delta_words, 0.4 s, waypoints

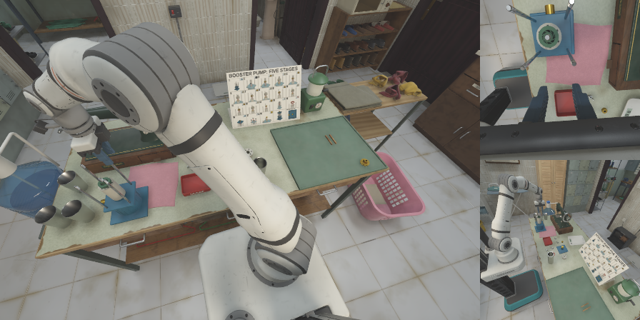R -420 484 364, 0 100 0, -26 0 97, 34. Base. Camera 802, 0 81 59, 100 0 0

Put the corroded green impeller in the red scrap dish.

R left 61 down 6 near 32 tipaway 0 B501500500
